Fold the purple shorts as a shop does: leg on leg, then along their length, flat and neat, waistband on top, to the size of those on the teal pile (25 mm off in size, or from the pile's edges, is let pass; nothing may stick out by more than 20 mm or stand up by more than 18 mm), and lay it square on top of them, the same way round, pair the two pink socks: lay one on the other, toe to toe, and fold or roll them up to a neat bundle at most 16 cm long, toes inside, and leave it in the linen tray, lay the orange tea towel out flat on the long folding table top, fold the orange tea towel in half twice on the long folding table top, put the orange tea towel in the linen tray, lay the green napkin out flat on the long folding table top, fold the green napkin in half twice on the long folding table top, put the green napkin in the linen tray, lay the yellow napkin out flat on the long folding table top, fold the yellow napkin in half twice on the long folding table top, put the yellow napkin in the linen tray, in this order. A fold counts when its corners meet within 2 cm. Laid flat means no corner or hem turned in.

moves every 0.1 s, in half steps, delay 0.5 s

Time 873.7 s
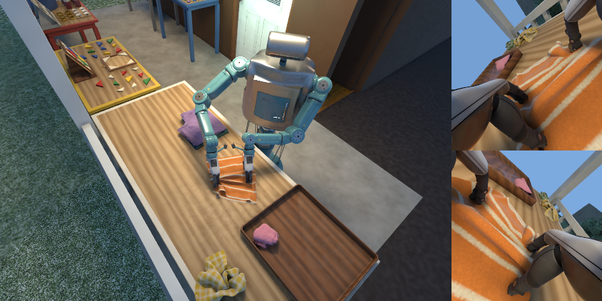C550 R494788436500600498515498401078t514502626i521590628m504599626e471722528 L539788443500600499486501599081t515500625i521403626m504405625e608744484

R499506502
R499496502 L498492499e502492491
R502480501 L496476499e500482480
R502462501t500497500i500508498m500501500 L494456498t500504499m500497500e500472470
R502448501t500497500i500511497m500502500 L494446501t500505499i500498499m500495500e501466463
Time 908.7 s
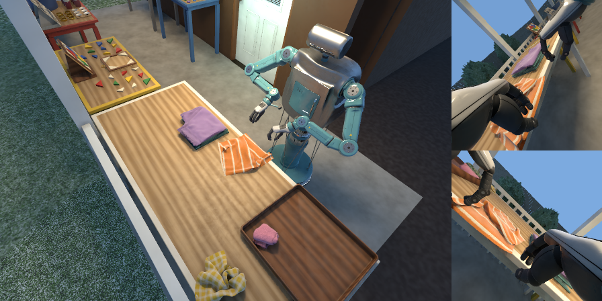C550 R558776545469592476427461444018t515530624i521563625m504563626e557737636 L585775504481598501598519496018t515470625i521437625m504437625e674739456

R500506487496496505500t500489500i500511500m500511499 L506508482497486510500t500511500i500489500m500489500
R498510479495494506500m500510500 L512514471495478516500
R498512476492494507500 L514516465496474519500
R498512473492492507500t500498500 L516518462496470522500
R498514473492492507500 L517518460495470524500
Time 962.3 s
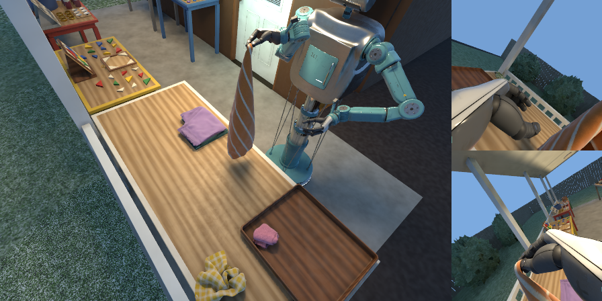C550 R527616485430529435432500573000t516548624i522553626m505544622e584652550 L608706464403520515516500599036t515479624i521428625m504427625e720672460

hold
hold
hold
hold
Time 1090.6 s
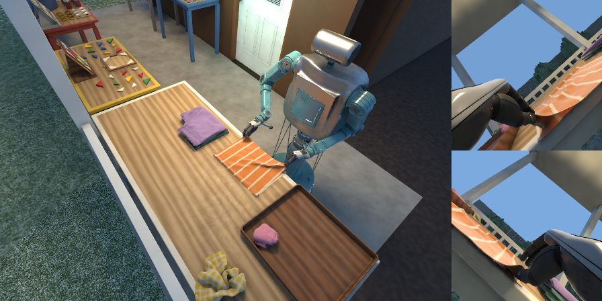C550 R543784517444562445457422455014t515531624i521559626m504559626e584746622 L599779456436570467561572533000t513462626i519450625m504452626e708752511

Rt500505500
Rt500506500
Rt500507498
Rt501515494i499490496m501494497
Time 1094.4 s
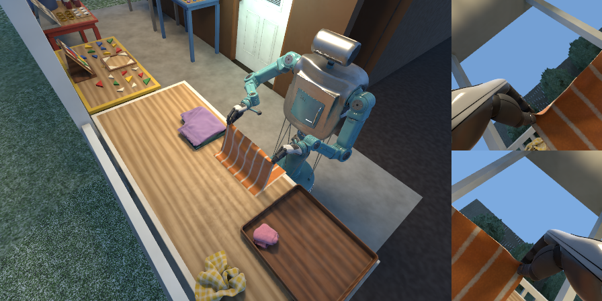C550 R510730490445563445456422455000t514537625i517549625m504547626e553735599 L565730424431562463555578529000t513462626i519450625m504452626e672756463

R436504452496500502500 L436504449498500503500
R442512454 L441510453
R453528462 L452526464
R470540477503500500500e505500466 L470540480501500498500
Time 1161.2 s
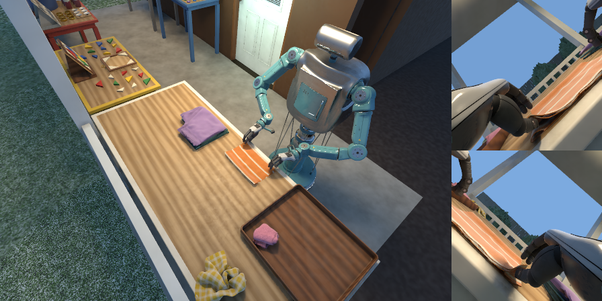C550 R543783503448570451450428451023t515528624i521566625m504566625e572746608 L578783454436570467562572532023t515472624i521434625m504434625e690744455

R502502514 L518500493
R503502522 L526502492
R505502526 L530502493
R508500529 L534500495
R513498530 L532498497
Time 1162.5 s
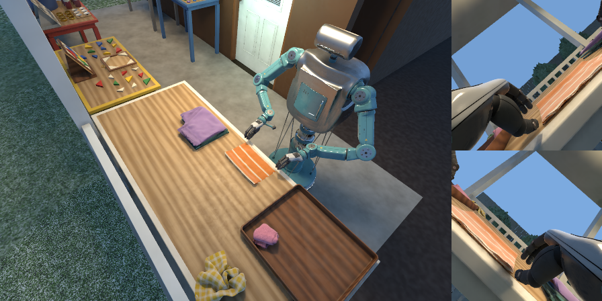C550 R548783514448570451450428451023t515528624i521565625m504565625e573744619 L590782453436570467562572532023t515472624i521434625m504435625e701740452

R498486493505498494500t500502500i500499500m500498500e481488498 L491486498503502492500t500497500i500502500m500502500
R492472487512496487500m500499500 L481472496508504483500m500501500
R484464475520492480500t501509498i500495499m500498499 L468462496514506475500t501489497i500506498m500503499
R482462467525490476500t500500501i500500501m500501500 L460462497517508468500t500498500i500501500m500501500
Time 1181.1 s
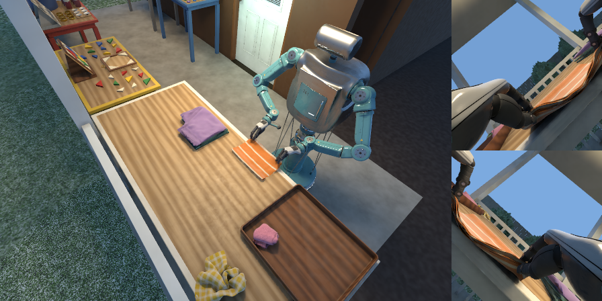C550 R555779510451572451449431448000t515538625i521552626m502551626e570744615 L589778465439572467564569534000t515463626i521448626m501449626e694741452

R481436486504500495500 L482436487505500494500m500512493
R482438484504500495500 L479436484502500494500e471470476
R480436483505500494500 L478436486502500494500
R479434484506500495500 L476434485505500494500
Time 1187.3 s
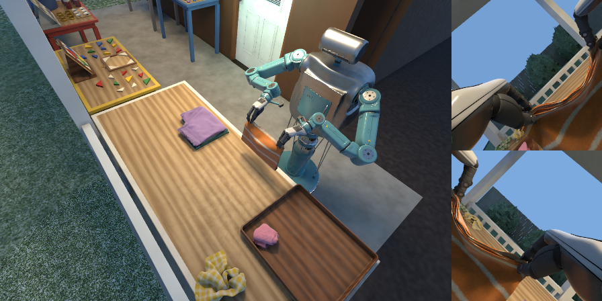C550 R544726488460582459442443442000t515538625i521552626m502551626e555720587 L578726444450582473573557539000t515463626i521448626m502449626e678720421

B517566500
B517568500
B517569500
B517569501
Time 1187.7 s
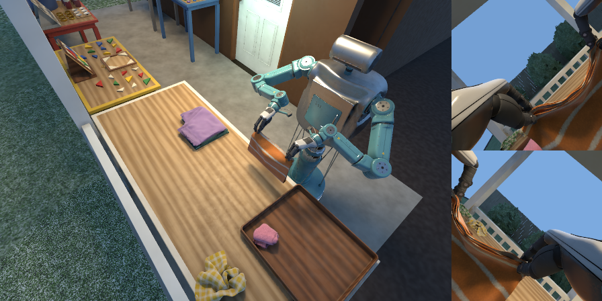C550 R554725466460582459442443441000t515538625i521552626m502551626e565720564 L587726422450582473573557539000t515463626i521448626m502449626e688720398

B517568501
B517568500
B517566500
B516563500
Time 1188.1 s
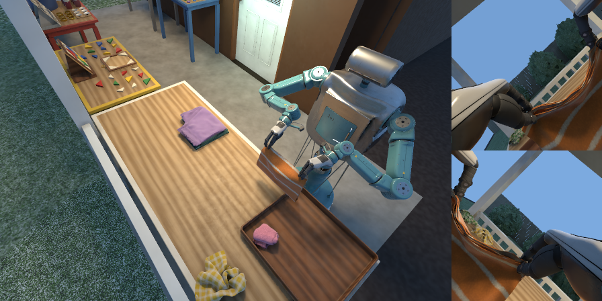C550 R565725438460582459442443441000t515538625i521552626m502551626e576720535 L599726394450582473573557539000t515463626i521448626m502449626e699720370

B515560500
B514556500
B513552501
B512546501
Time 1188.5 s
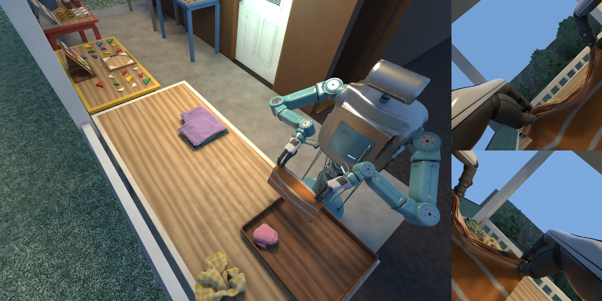C550 R577725409460582459442443441000t515538625i521552626m502551626e588720507 L611726365450582473573557539000t515463626i521448626m502449626e711720342

B510540500
B509534500
B507528500
B505521500
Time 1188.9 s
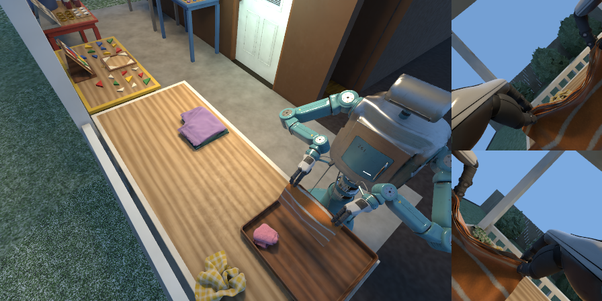C550 R587725384460582459442443441000t515538625i521552626m502551626e598720483 L621726340450582473573557539000t515463626i521448626m502449626e721720318

B503514500
B502507500
hold
hold
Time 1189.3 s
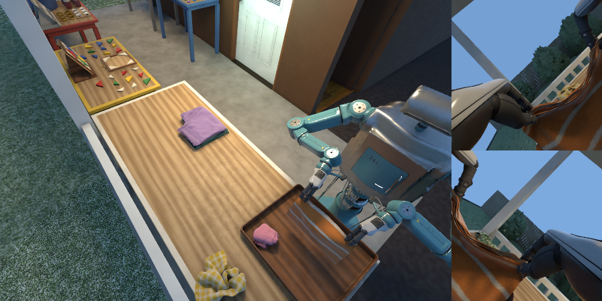C550 R594725368460582459443443441000t515538625i521552626m502551626e604720468 L628726324450582473573557539000t515463626i521448626m502449626e727720303

hold
hold
hold
hold
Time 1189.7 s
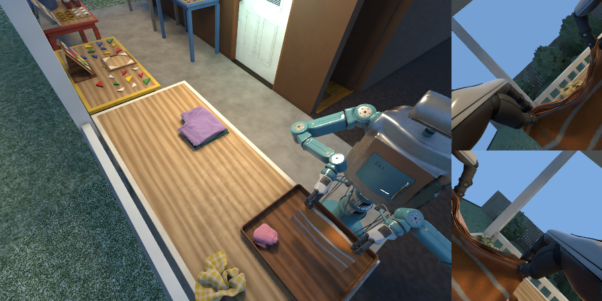C550 R596725363460582459443443441000t515538625i521552626m502551626e605720464 L630726319450582473573557539000t515463626i521448626m502449626e729720300

hold
hold
R496500482499500502500 L496500482499500502500
R492500464498500503500 L492502464498498503500
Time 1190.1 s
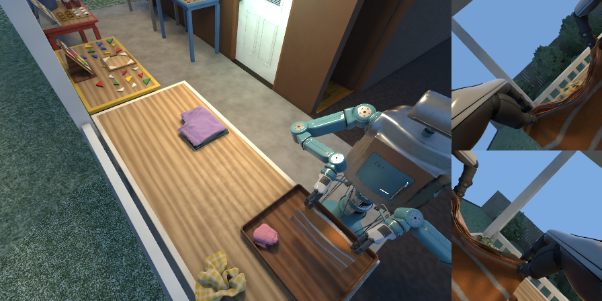C550 R596725363460582459443443441000t515538625i521552626m502551626e605720465 L630726319450582473573557539000t515463626i521448626m502449626e729720300

R485504446496500505500 L486506442498498506500
R480506437494500505500 L480508430497498508500
R475510434492500507500 L475508426496498509500
R474512435492500507500 L472506431496498509500
R471512438494500508500e508502456 L470510437496496509500e500498500
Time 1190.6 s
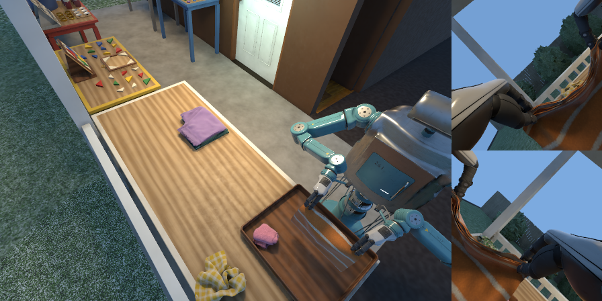C550 R595725360460581458443442442000t515538625i521552626m502551626e606720461 L629726316450582472572558539000t515463626i521448626m502449626e730719299

R468512443494500508500 L468512443496496509500
R462516451492500507500 L465514451496498509500
R459520459494500505500 L460516457496498509500
R455524463494500505500 L456524462495498506500
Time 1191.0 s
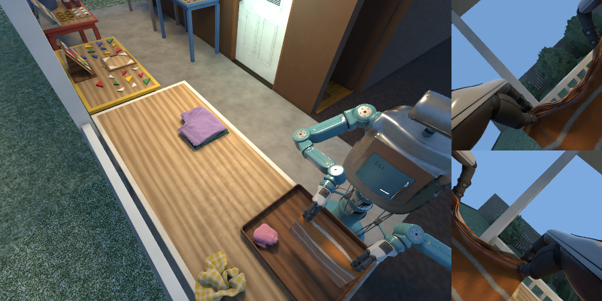C550 R590727346456578455445437444000t515538625i521552626m502551626e608723451 L624727301446578469568563539000t515463626i521448626m502449626e734719298

R454528465494500505500e508502476 L455532463496500505500
R454538468495500504500 L455540466496500505500
R456542469496500505500 L458544469496500505500
R465538476498500503500 L468538476
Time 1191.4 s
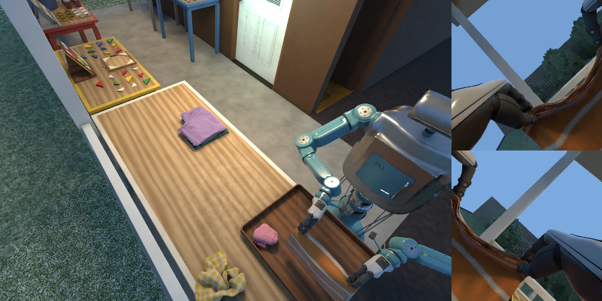C550 R583730336453574452448433447000t515538625i521552626m502551626e610723444 L616730290441574466563568538000t515463625i521448626m502449626e731720300

R475528484 L478526483499500504500
R489514492 L489512492
R497506498499500502500
hold
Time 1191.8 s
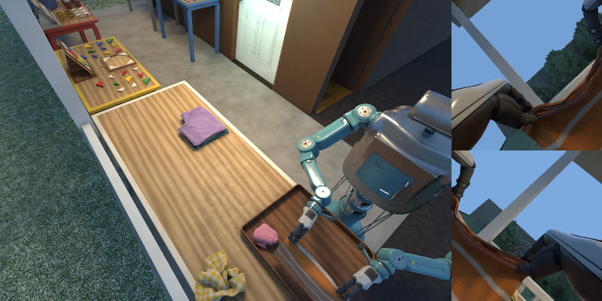C550 R573738328450571450450429449000t515538625i521552626m502551626e612724438 L607738283439571464561571536000t515463625i521448626m502449626e724724304

hold
hold
hold
hold
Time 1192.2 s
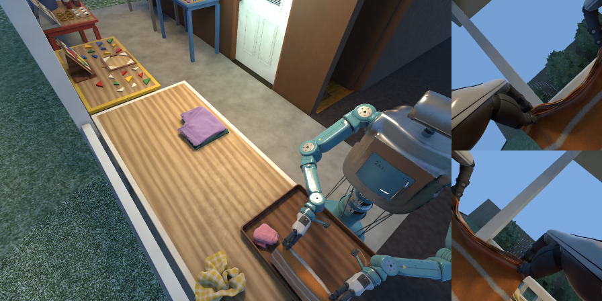C550 R570741326450570449451429450000t515538625i521552626m502551626e614725436 L604741281438570464560572536000t515463625i521448626m502449626e721726306

hold
hold
hold
hold
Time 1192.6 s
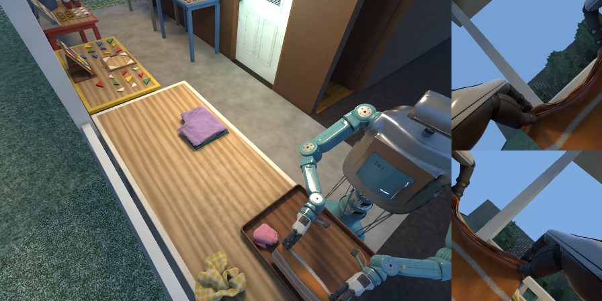C550 R570741326449570449451428450000t515538625i521552626m502551626e614725436 L604741281438570464560572536000t515463625i521448626m502449626e721726306

hold
hold
hold
R502510501 L502512501
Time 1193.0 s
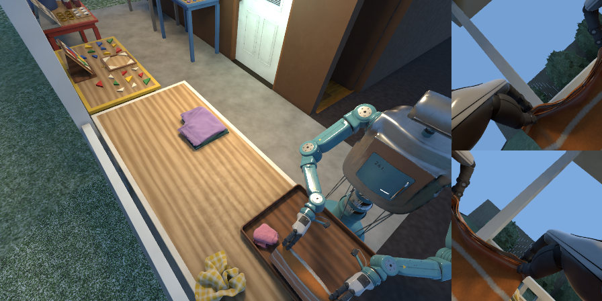C550 R570741326449570449451428450000t515538625i521552626m502551626e614725436 L604741281438570464560572536000t515463625i521448626m502449626e721726306

R503520502498500499500 L503524502e502506504
R508532506 L508534506498500499500
R513534510 L512534507
R518534513 L518534513
R522526517501500498500 L522528517501498498500
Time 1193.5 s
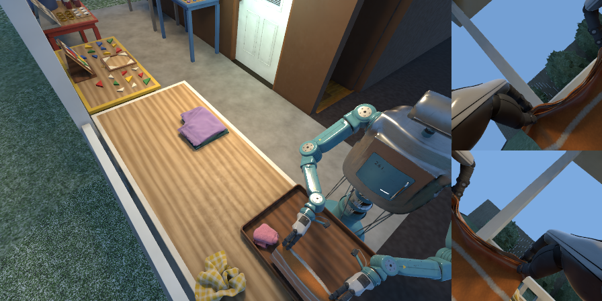C550 R570742326449570449451428450000t515538625i521552626m502551626e614726436 L604742281438570464560572536000t515463625i521448626m502449626e721727306

R529524522e502514524 L530524520
R534522525 L533522522501500498500
R534522528501500498500 L535522524
R535522527 L534522525501500498500
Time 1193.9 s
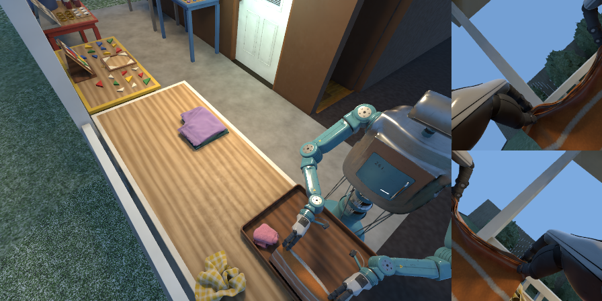C550 R572749328450570449451428450000t515538625i521552626m502551626e617730438 L606749282438570463560572535000t515463625i521448626m502449626e723730308

R532524524504500498500 L531524526502500497500
R530528520504500498500 L529528522501500496500
R528528519504500495500 L527530520502500494500e523506500
R527530518504500495500 L527530520504500495500
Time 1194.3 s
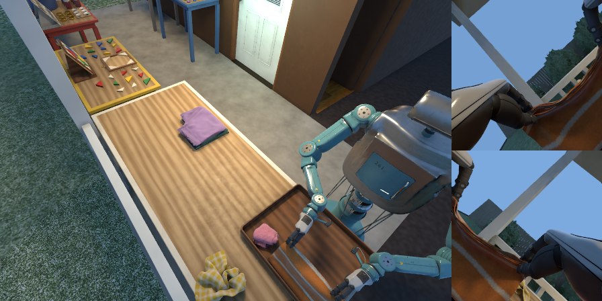C550 R579754333451571449450429450000t515538625i521552626m502551626e618734443 L613754287439571464561571536000t515463625i521448626m502449626e730733309

R524532518505500496500e505510514 L526530519504500495500
R524534518504500498500 L524532518
R524534518502500497500 L522534517502500497500
R522534517504500495500 L524536515504500495500
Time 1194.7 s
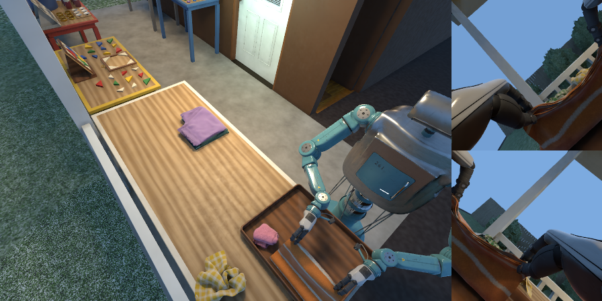C550 R586759338452573451449431448000t515538625i521552626m502551626e620737447 L619760292441573464563569537000t515463625i521448626m502449626e735736310

R522534517 L524536515
R522536517504500498500 L521534516502500497500
R522538517504500498500e510510510 L521536516501500496500e512506507
R519540514502500497500 L519538514501500496500
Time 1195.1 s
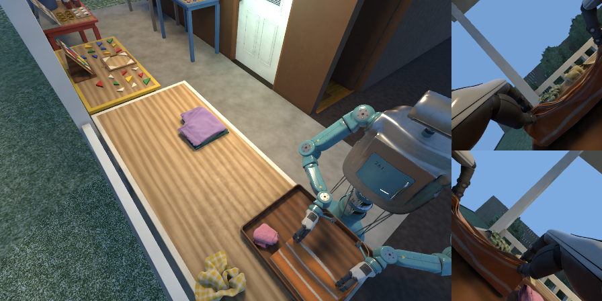C550 R591766342454575453447434446000t515538625i521552626m502551626e621740451 L624766296443575466564566539000t515463625i521448626m502449626e739738311

R518540513502500497500 L519542512502500497500
R516538512502500497500 L516540512502500497500
R511530508 L514532508
R508522506501500498500 L508522506501500498500
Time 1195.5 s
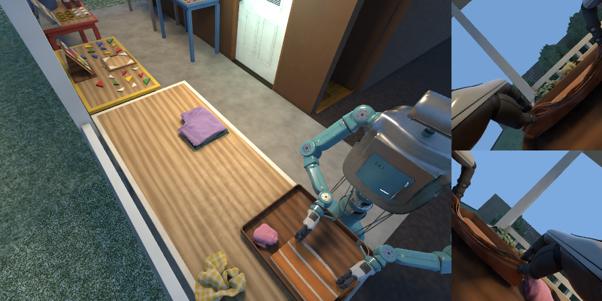C550 R595773345455577455446436445000t515538625i521552626m502551626e624743453 L629774299445577467566564540000t515463625i521448626m502449626e743740313

R505512504 L505512504
R502504501
hold
hold
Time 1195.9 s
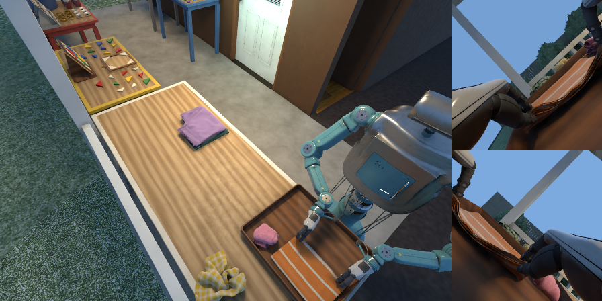C550 R599781347457579456445438444000t515538625i521552626m502551626e627745455 L633782301447579468567562540000t515463626i521448626m502449626e745743316

Lt504466485
Rt502526489i498484493m502494496 Lt503473488i498517492m502507495
Rt501508496i500499498m501504499 Lt501491496i499502498m502496498
Rt500493499i500512500m502513500 L497500500t500507499i500488500m501487500
Rt500489499i500516500m501514500 Lt500511499i500487499m501487499
Rt500487500i499514499m501512500 Lt500512500i500486499m501489500
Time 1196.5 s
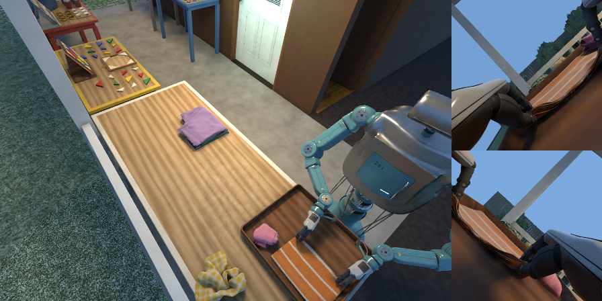C550 R599783348457579456444439444000t515538625i521552626m502551626e627746455 L633783302447579468568561541000t515463626i521448626m502449626e745743316

Rt500493500i500506499m501505500 Lt500506500i500494499m501496500
Rt500498500i500500499m500501500 Li500499500m500499500
Ri500498500m500499500
hold
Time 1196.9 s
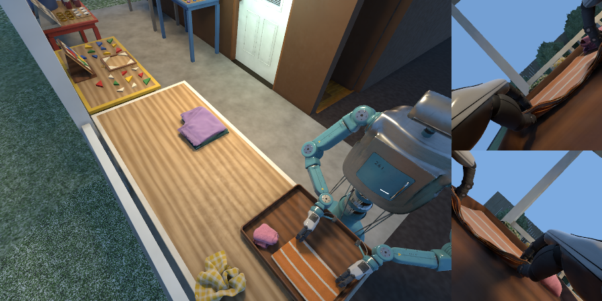C550 R599783348457579456444439444014t515533624i521562626m504562625e627746455 L633783302447579468568561541014t515467624i521439626m504437625e745743316

hold
hold
L502498501
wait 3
R504500505 L503500502
R509500512 L510500507
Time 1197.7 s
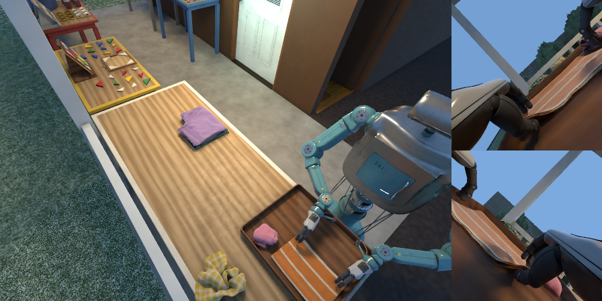C550 R599783348457579456444439444025t515527624i521566625m504566625e627746455 L633783302447579468568561541025t515473624i521433625m504433625e745743316

R512500517 L517500510
R516500519 L522500514
R517500520e500500517 L522500514
R517498520 L521500516
R517498520 L520498517e515496496
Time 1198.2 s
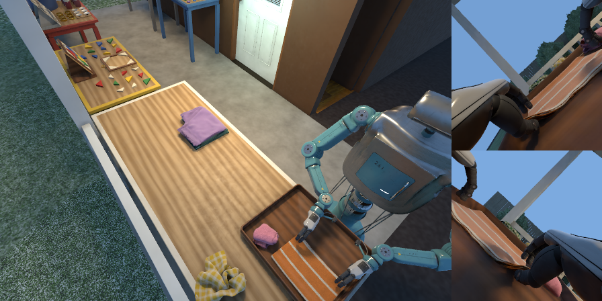C550 R600783349457579456444439444025t515527624i521566625m504566625e628746456 L633783302447579469568561541025t515473624i521433625m504433625e746743316

R518496519 L520496517
R515496516 L515496514
R509496512 L511498508
L506500505
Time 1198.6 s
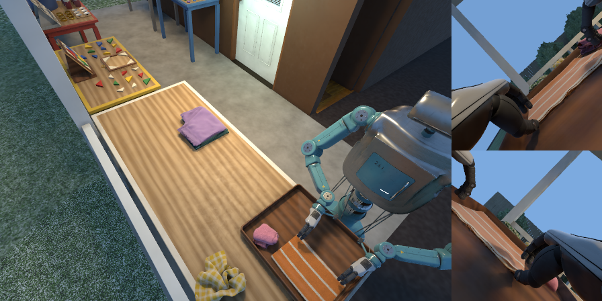C550 R603783353457579456444439444025t515527624i521566625m504566625e628746460 L638783305447579468568561541025t515473624i521433625m504433625e750743317

L502500501
hold
hold
hold
